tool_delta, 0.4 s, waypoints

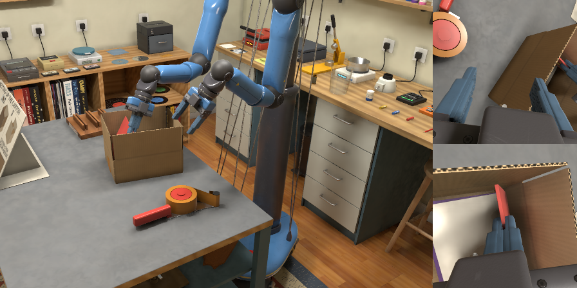R -292 754 1471, -28 83 -49, -82 -47 -32, 3. L -90 661 1359, -56 82 -11, -68 -38 63, 70. Base. Camera 931, 2 48 88, 100 -3 0

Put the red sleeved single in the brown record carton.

R499500504498500500498 L500500500500500500500 B500500500
